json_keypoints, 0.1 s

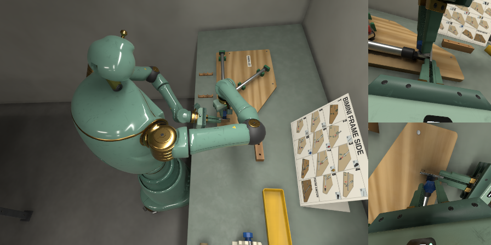R 444 -164 54, 0 -1 -100, -95 32 0, 27. L 405 -158 19, 69 -69 -24, -71 -71 0, 5. Base. Camera -30 -585 1026, 25 47 -85, 75 -65 -14
{"right": {"points": [444.4, -162.3, 173.6, 466.4, -171.6, 53.6, 421.9, -156.4, 53.5]}, "left": {"points": [322.7, -76.1, 47.8, 396.6, -167.1, 19.2, 414.0, -149.6, 19.1]}, "base": [0.0, 0.0, 0.000]}

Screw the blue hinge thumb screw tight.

{"right": {"points": [446.0, -162.4, 174.2, 452.4, -170.7, 54.2, 438.5, -156.3, 54.2]}, "left": {"points": [322.8, -76.5, 46.6, 397.8, -166.2, 17.7, 412.0, -152.0, 17.7]}, "base": [-0.2, -0.1, 0.000]}
